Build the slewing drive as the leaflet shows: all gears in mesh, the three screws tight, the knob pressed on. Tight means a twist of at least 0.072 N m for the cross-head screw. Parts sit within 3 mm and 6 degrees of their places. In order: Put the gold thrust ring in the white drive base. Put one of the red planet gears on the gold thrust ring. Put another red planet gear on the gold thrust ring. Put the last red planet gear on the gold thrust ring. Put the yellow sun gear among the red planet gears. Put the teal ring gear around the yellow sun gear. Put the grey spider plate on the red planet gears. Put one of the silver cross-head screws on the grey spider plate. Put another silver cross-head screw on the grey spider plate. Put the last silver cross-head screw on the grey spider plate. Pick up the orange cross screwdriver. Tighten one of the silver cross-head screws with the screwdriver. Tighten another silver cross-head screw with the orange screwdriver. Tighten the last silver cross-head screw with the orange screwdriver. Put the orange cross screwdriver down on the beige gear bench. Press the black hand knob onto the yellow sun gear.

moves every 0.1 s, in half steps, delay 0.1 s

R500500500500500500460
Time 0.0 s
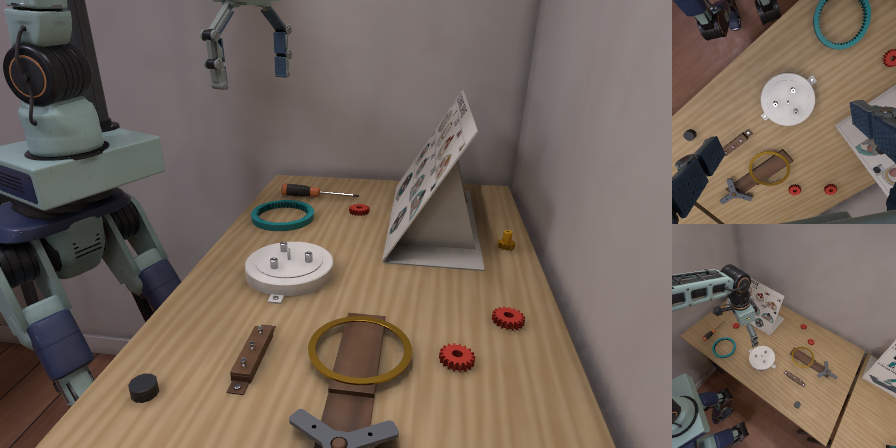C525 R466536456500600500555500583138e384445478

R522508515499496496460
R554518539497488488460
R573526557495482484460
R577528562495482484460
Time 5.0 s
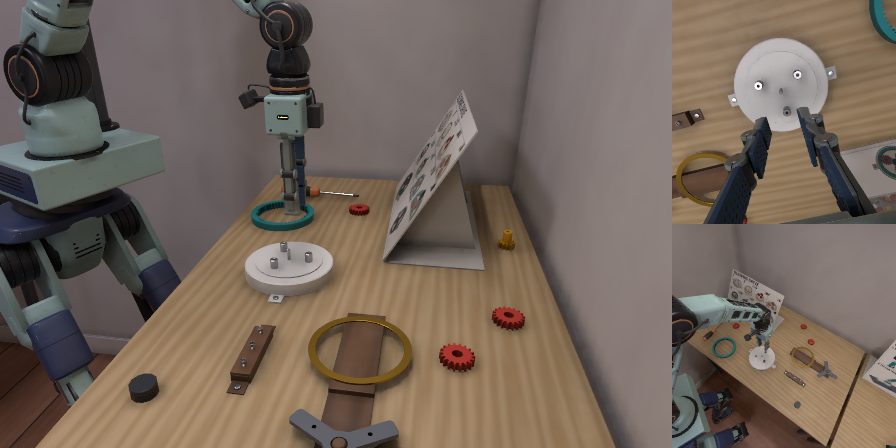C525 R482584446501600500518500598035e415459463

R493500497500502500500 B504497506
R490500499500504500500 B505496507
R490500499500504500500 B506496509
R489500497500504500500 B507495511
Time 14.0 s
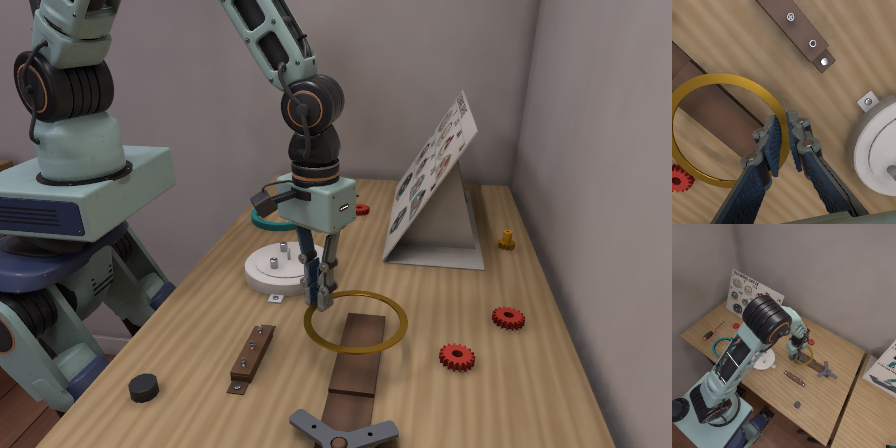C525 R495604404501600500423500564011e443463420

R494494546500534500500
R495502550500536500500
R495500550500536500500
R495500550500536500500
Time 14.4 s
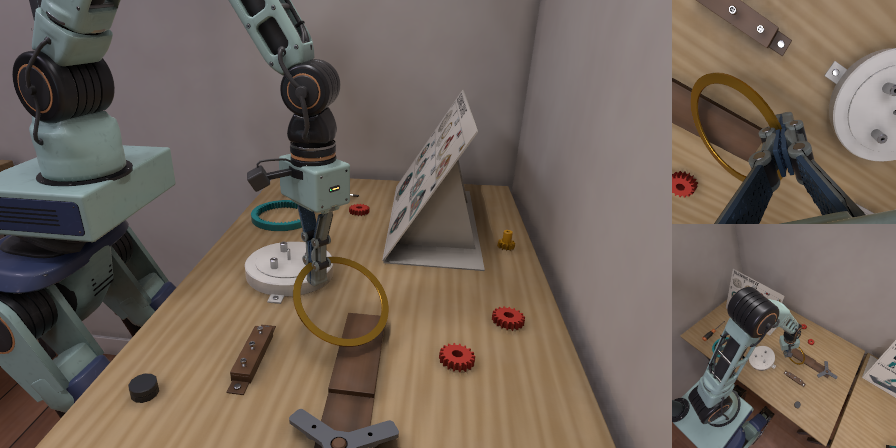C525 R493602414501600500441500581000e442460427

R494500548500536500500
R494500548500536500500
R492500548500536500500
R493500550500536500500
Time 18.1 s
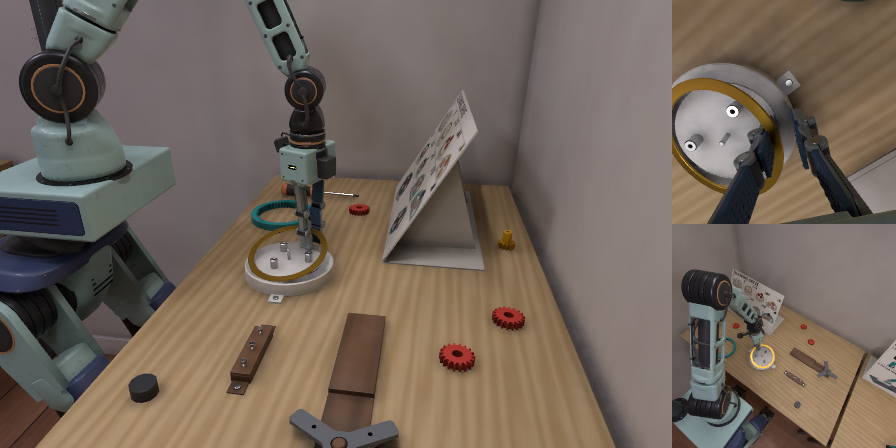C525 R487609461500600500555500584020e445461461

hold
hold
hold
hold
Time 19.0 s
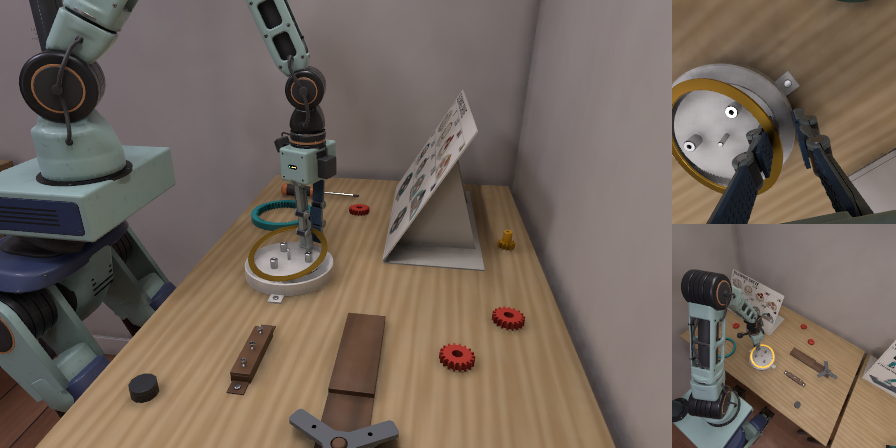C525 R487609462500600500555500584031e446462462

R503500504
hold
R498500500500492500500
R498500500500482500500
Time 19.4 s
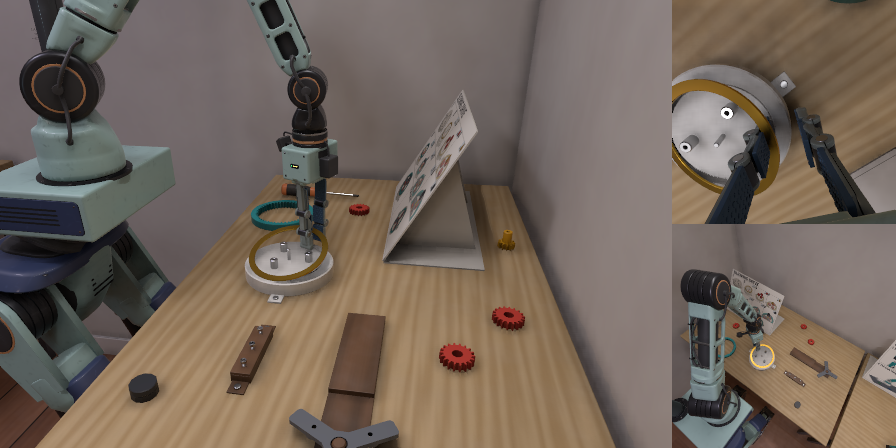C525 R488609463500600500555500584030e446462462

R496500501500478500500
R496500499500476500500
R496500499500476500500
R496500499500478500500
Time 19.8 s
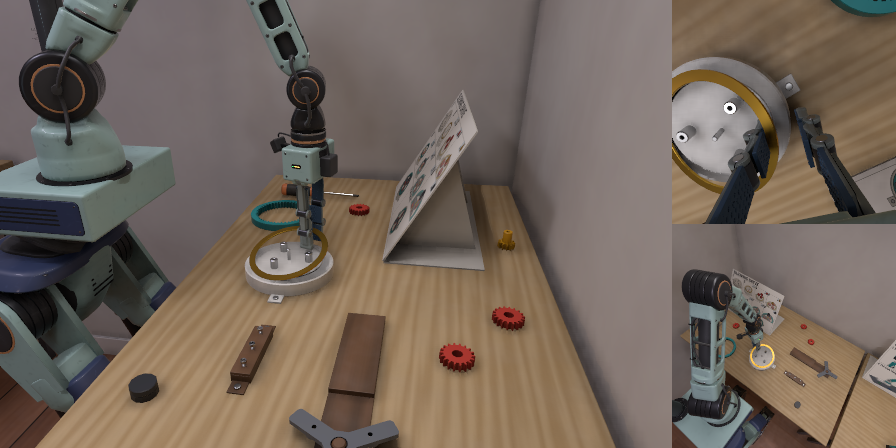C525 R487609463500600500541500591030e446462461

R496500499500478500500
R496500499500476500500
R496500499500476500500
R496500499500480500500
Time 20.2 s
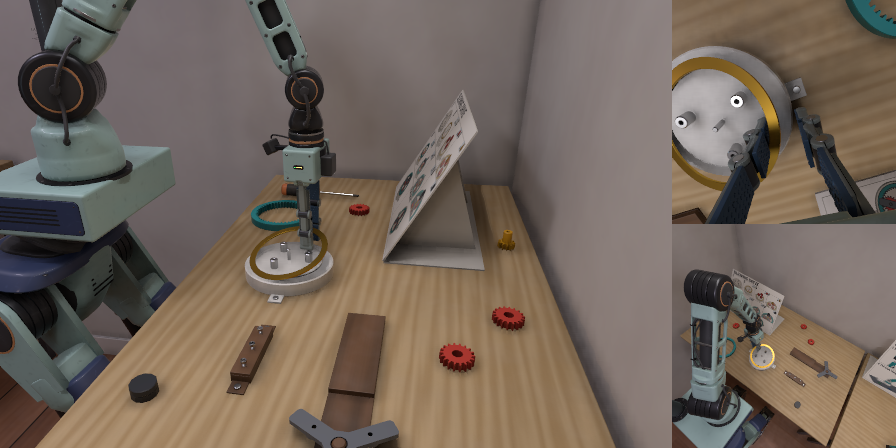C525 R487609462501600500524500597030e446461459

R498500498500488500500
hold
hold
R502500500500510500500
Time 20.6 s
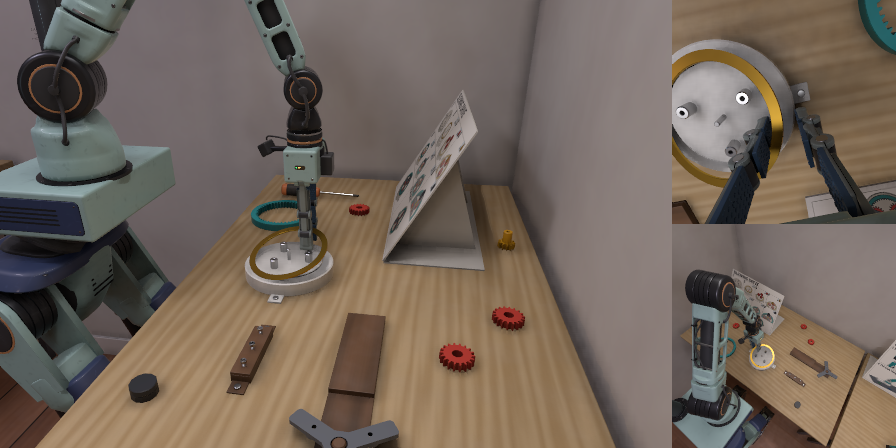C525 R486609462501600500514500599030e445461458

R504500501500520500500
R504500501500522500500
R502500502500522500500
R502500500500524500500
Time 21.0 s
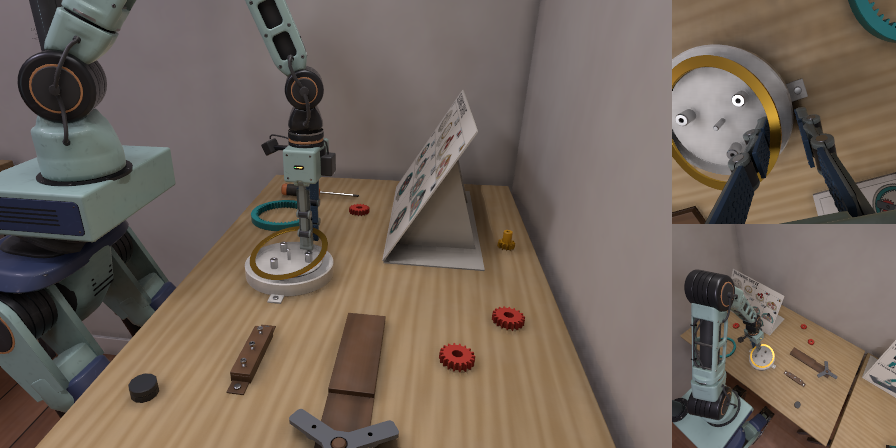C525 R487609462501600500526500597030e446461459

R502500500500524500500
R504500499500522500500
R502500500500522500500
R502500500500522500500
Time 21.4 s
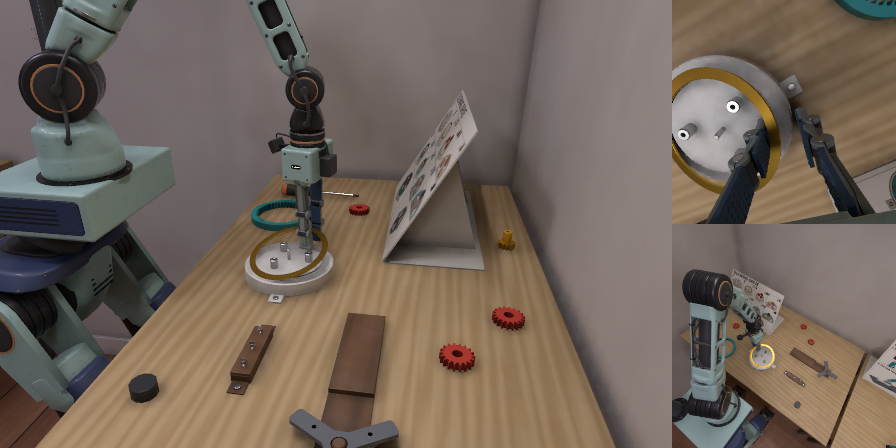C525 R487609462500600500542500591030e446461461

R502498500500524500500
R504498499500524500500
R504500499500520500500
R502502500500512500500
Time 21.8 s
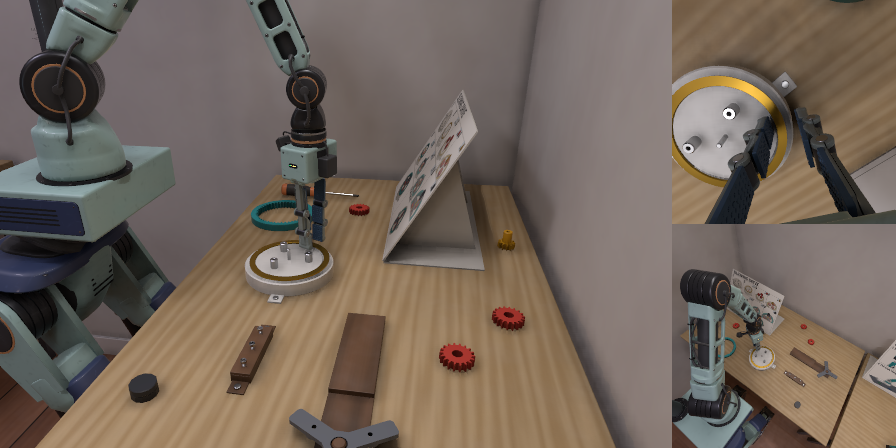C525 R488609462500600500558500582030e445462462

R500500500
hold
hold
R500486500
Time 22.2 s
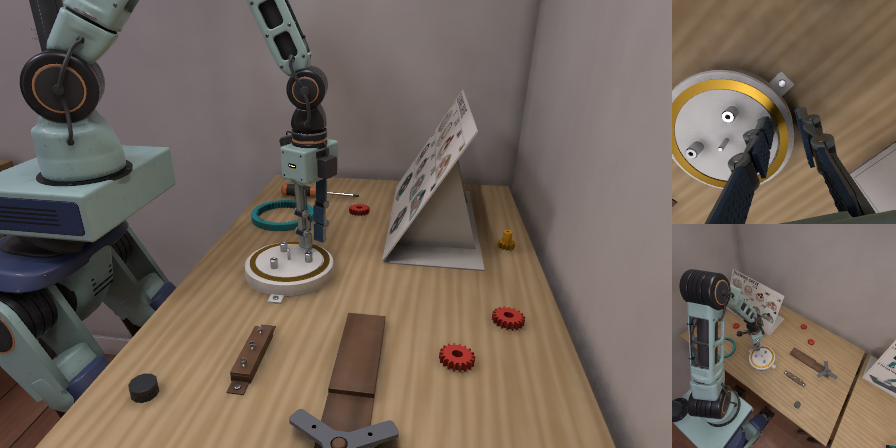C525 R488609462500600500562500578030e445462463

R500472500
R500464500
R503466495500498500518
R514470477498490498500
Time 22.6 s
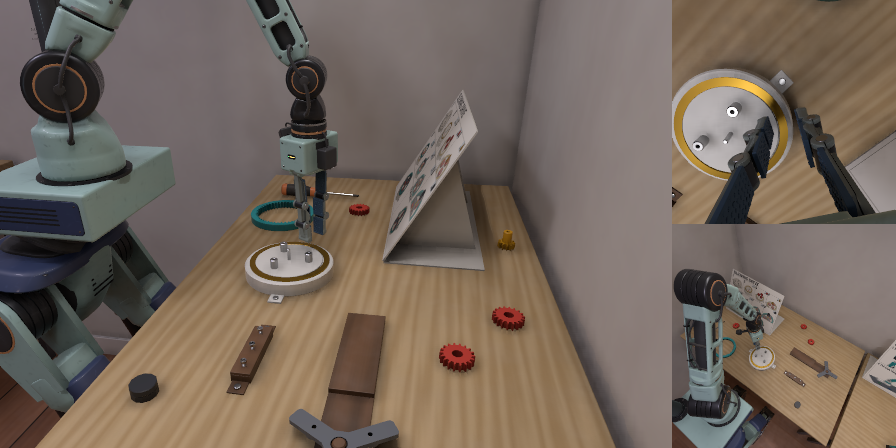C525 R488604462501600500562500578030e441459462

R527470457498482498500
R531470448497478496500
R534472443497476496518
R548480440497472496500
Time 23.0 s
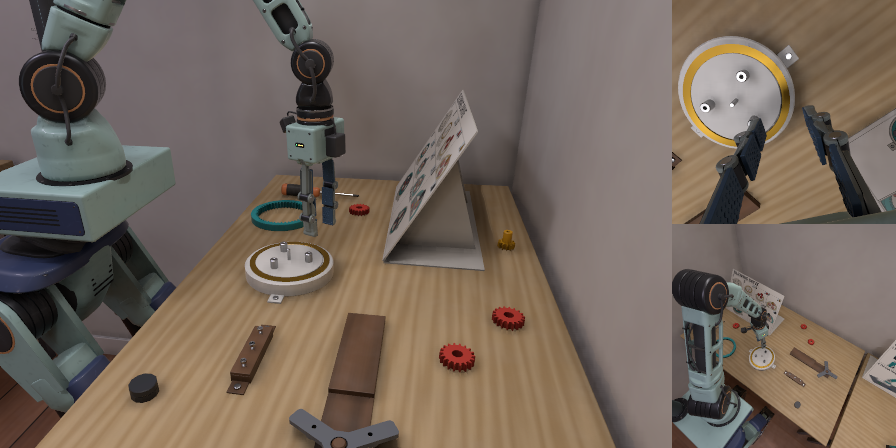C525 R493597454503600499552500585048e439456458

R564488436499468494500
R567494433499468494500
R565494435499468494500
R565492435499466492500
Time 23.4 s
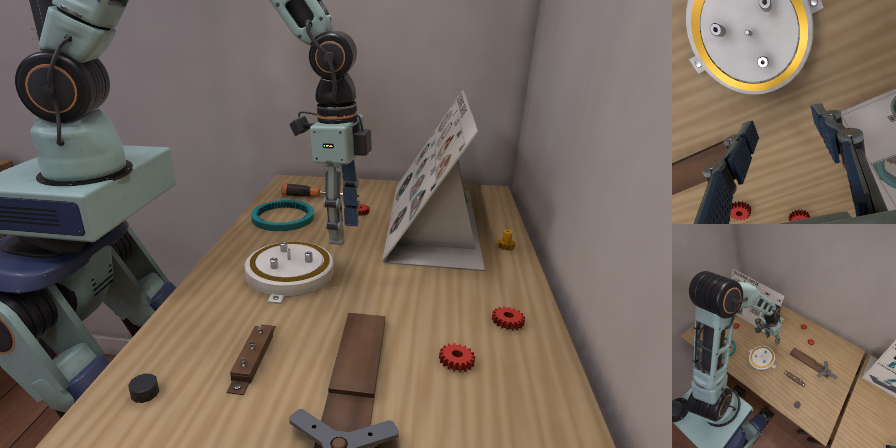C525 R505594440506600499531499595067e443458450

R565490435499466492500
R565492435497466494500
R568494437497466494500
R576498450501468492500
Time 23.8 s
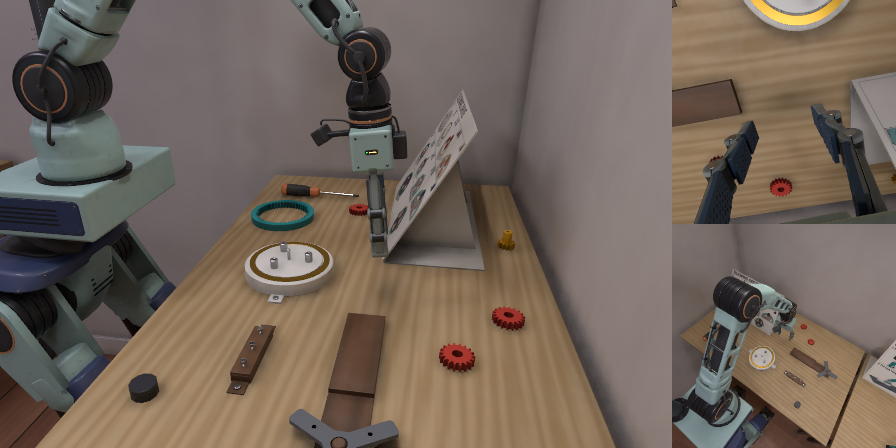C525 R520592425510599500505500600067e449463440

R584500460501468492500
R587504464501468494500
R587504466501468494500e543554466
R589504465503468491500
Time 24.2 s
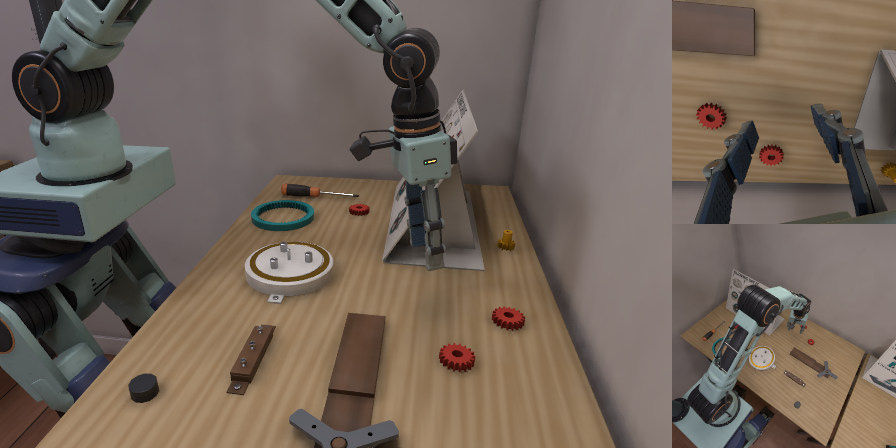C525 R538592416514599503481499598067e457472430

R588504470503468491500
R589504465501468492500
R584504469501470494500
R553502480501482496500
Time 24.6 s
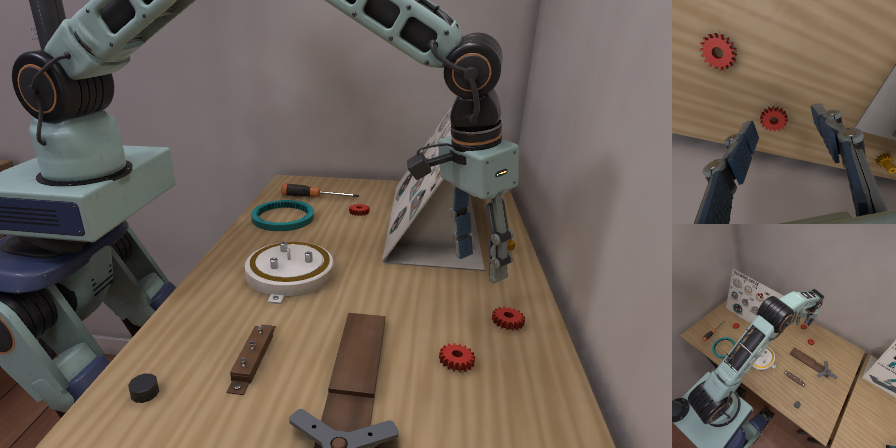C525 R557593408517598509457499590067e467488422

hold
hold
hold
R509536503500502498496
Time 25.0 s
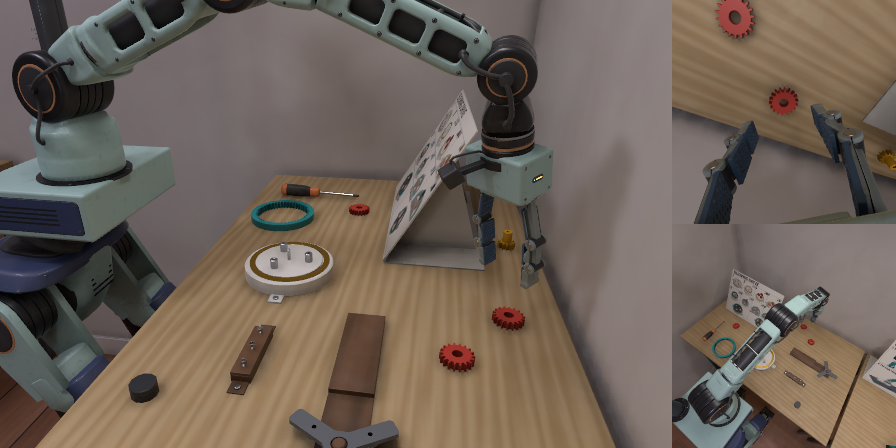C525 R564593406517598511449499586067e471496420

R518570507
R520588511
R518578511
R512556508
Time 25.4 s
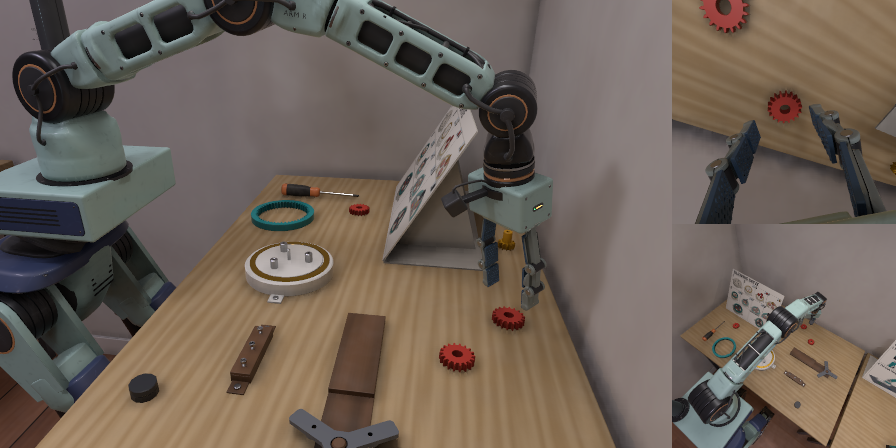C525 R567606407518598511450500587063e474504420

R507534503
R504522501
R503520504
R502512502
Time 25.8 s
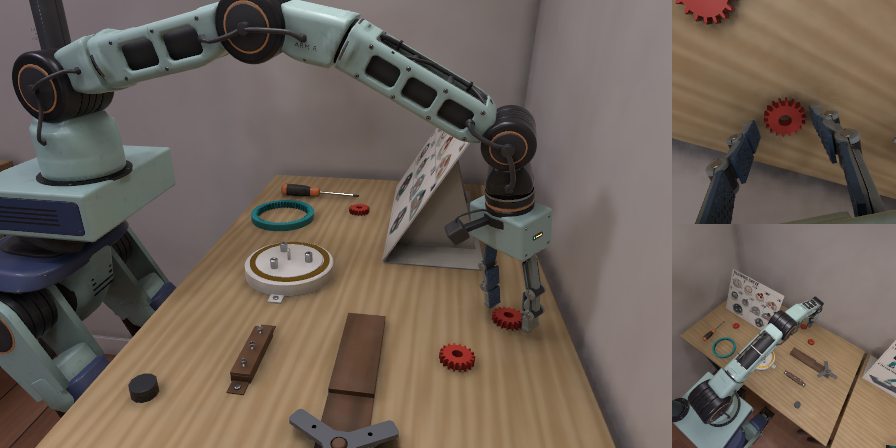C525 R569615408518598511450500587063e477512420

hold
R500500500
hold
R500500500500500500481
hold
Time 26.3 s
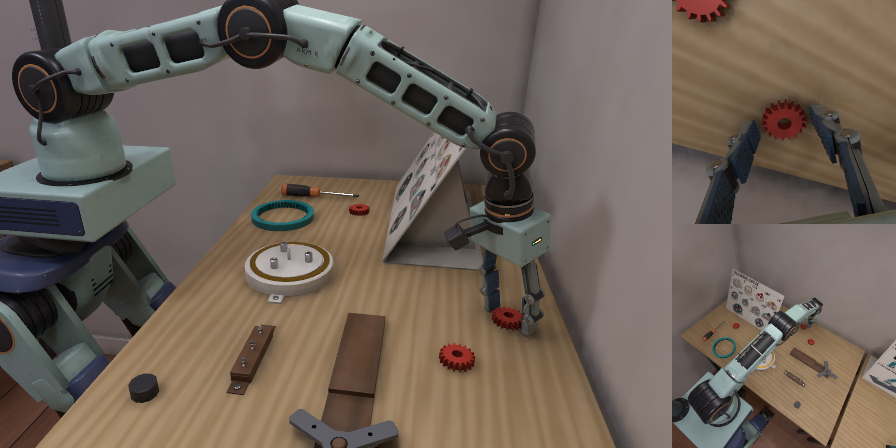C525 R569616408518598511450500587063e477512420

hold
hold
hold
hold
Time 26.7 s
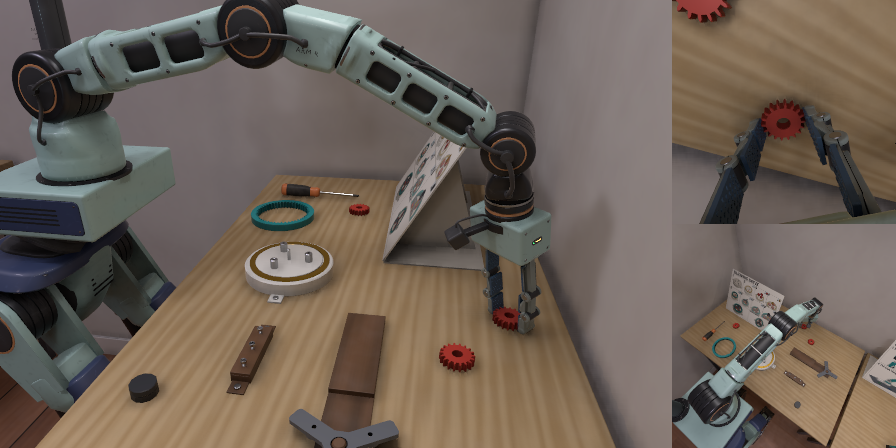C525 R569616408518598511450500587048e477512420

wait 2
R498490500
R496478501
R496468501
R490470500
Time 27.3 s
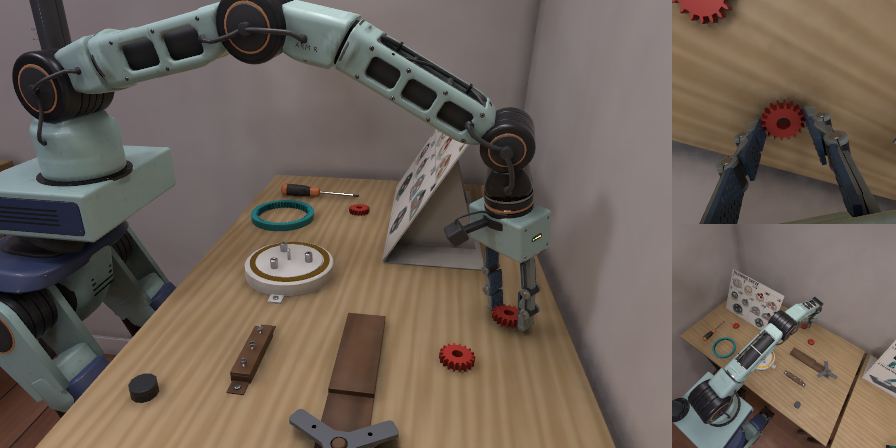C525 R568614408518598511450500587048e476510420

R466470502500496500500
R436468504500494500500
R422468506500494502500
R420470506500492502500
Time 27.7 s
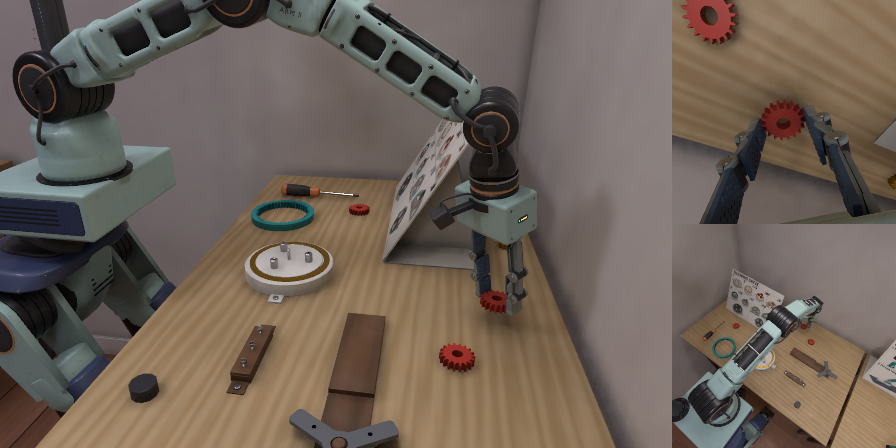C525 R561607409519598511448501586048e471497419

R420470506500492502500
R418472507502492502500
R420484519502492502500
R420496529501490504500
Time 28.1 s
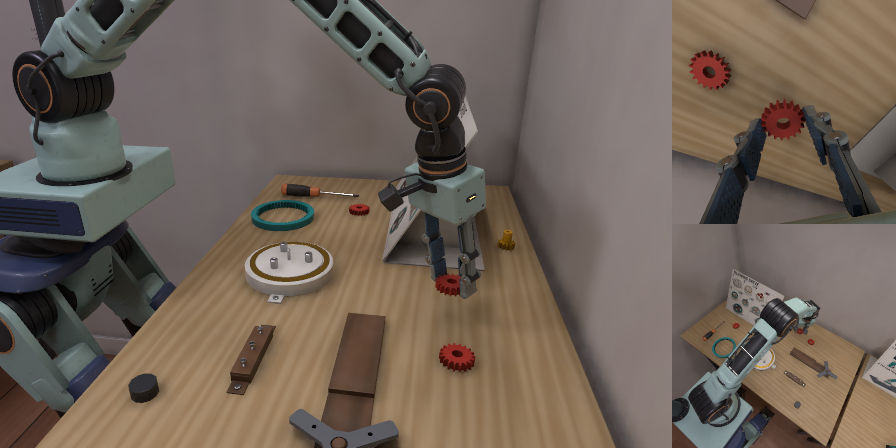C525 R543601410519598512444501583048e460480418

R419500535501490504500
R417498533500490502500
R417498533500490502500
R419498533500490502500
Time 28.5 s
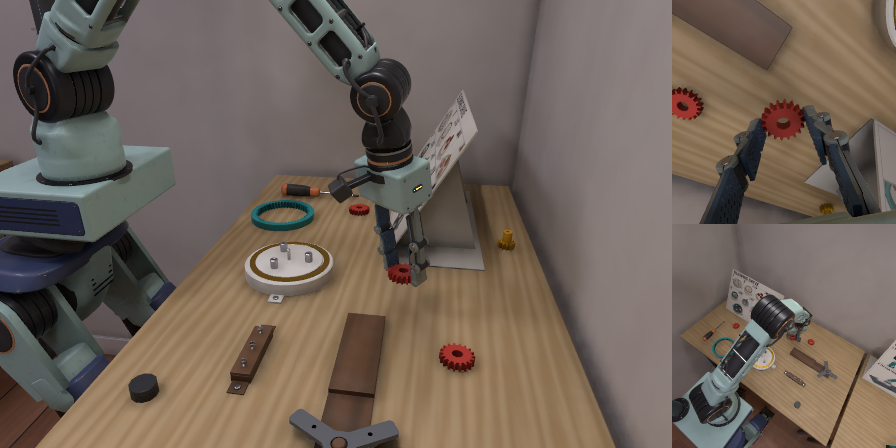C525 R525600417517598513438500578048e451470419

R421498533500490502500
R419498535500488502500
R419498535500488502500
R419500535502490502500
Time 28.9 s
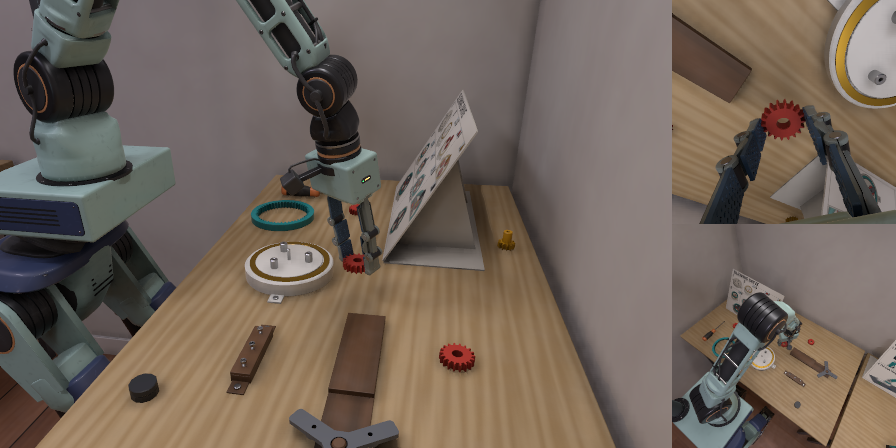C525 R507600425516598514432500573048e441462421

R419500533502490502500
R419500533500490500500
R419500535500490500500
R421500535500490502500
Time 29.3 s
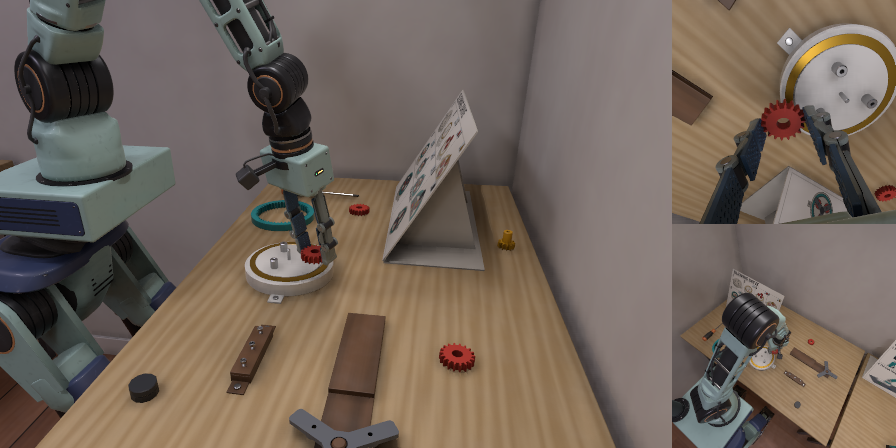C525 R490600433515598516426501568048e432456423

R445504522
R470510512
R481512508
R483512505
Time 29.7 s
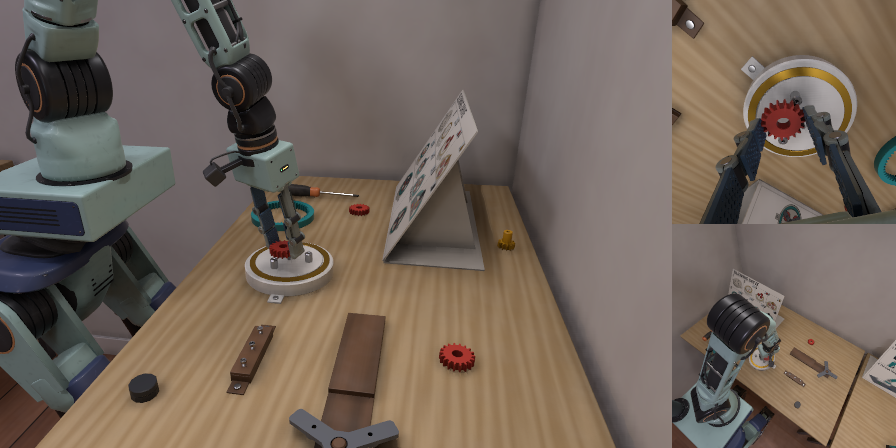C525 R477601438514598516423500564048e427453425

R483512505
R485510507
R489506506
hold
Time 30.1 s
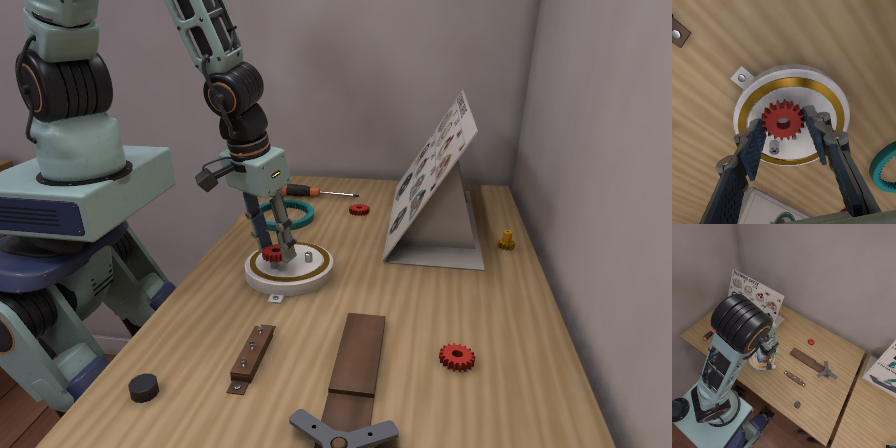C525 R474603440514598516423500564048e428454424

hold
hold
R500502500
R500504500
R500504500
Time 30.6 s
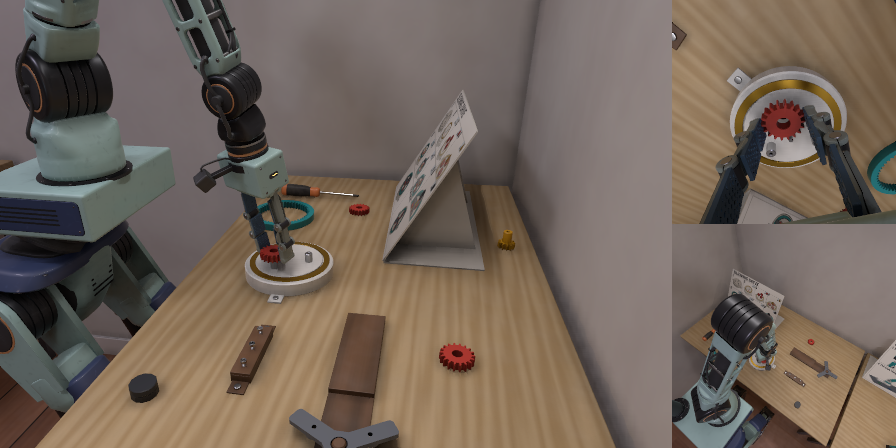C525 R473604440513598516423500564048e428454424

R500504500
R500504500
R500506500
R500506500
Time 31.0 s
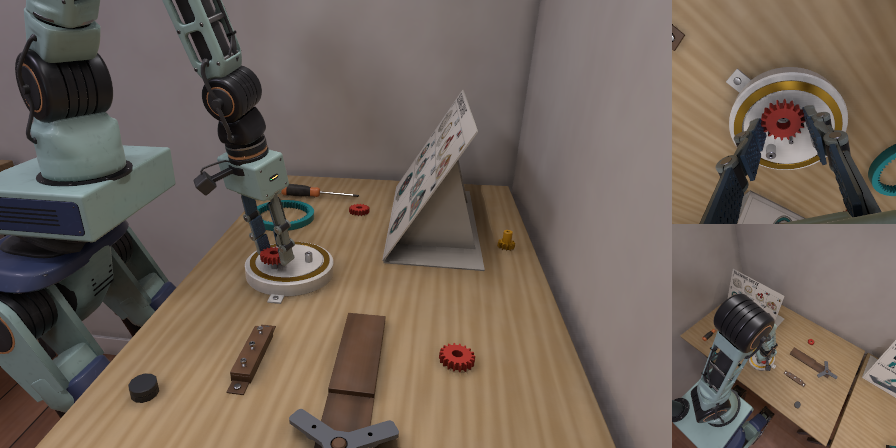C525 R473605440513598516423500564048e429454424

R500506500
R502504500
R502504500
hold
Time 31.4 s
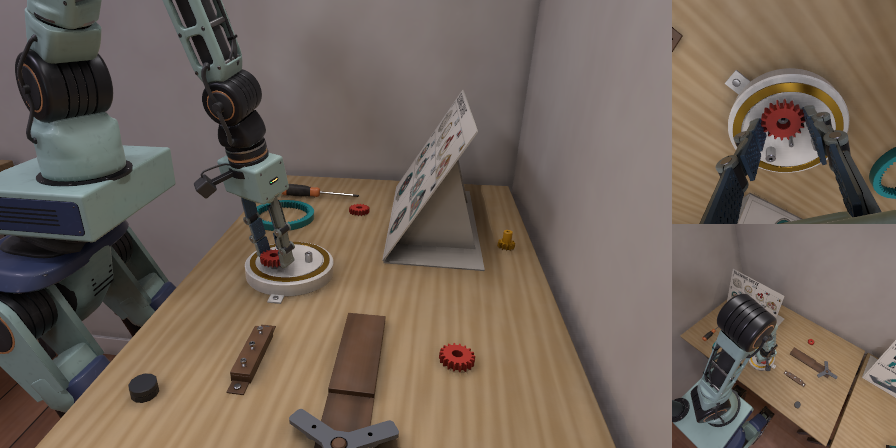C525 R473606440513598516423500564048e431455423

hold
hold
R500504500
R500508500
R500510500
